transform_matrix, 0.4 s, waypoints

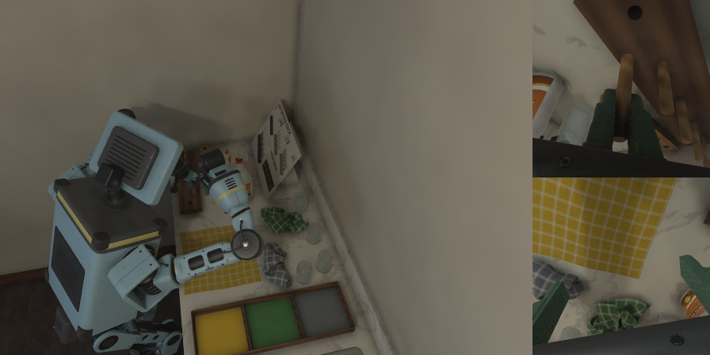R 407 -146 268, 0 0 -100, 0 100 0, 110. L 462 121 118, 41 12 -90, -28 96 0, 13. Base. Camera -114 -1002 1396, 47 52 -71, 75 -66 1
right matrix: -1.000 0.000 0.000 0.407 0.000 1.000 0.000 -0.146 0.000 0.000 -1.000 0.268; gripper: 0.110
left matrix: -0.867 -0.284 0.410 0.462 -0.257 0.959 0.120 0.121 -0.427 -0.001 -0.904 0.118; gripper: 0.013
base: 0.000 0.000 0.000

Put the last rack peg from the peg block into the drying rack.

left matrix: -0.869 -0.284 0.405 0.427 -0.257 0.959 0.120 0.108 -0.423 0.000 -0.906 0.103; gripper: 0.000
